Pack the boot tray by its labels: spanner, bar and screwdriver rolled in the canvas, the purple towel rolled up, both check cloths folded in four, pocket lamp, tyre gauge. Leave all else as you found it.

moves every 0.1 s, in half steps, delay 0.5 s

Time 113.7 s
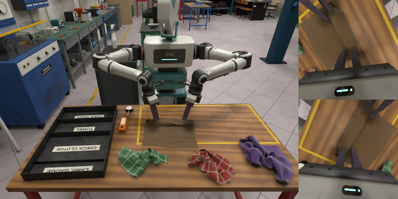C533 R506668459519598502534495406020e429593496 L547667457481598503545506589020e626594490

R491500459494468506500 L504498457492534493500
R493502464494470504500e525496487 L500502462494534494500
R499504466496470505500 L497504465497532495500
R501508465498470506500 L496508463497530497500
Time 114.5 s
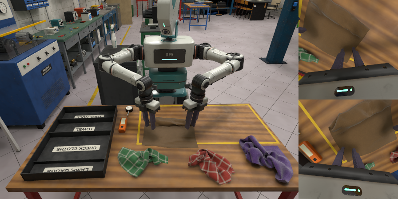C533 R498667441508600501575494434032e439594491 L550666438492600501583507555032e613595485

R503518472499472504500 L490522467497532497500
R504518476497474503500 L489520469497530497500
R503518480497476503500 L491518476497528497500
R501518484499480504500 L496518482497528497500
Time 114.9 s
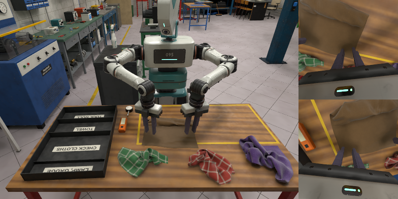C533 R498669433505600501589496454032e447596488 L549668430495600501594505534032e603597482

R500516487499484504500 L497518484497526497500
R499516491497490501500 L497516491499516497500
R500518494 L497516495
R501518496 L499518497
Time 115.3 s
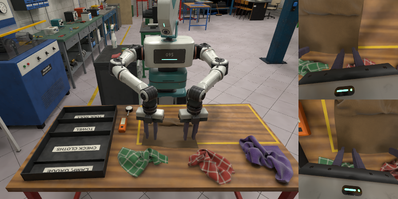C533 R498673425502600501597499477032e455598486 L547672422498600501600502507032e592601481

R501518498 L501518498
R501514498 L501514498
R500510500 L501512498
R500508500
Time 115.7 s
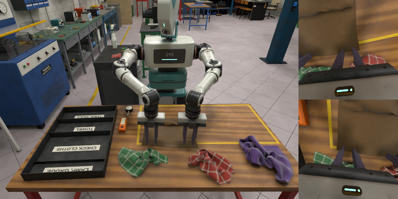C533 R498677423500600500599500489032e458601485 L547676419500600500599500490032e585603481

hold
hold
hold
L499504497
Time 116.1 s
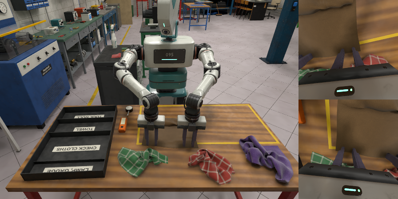C533 R498680422500600499599500489032e459603485 L547680418500600500599500489032e584605482

hold
L500506500
hold
L500508500
R500508500502500501496 L500508500500500500496
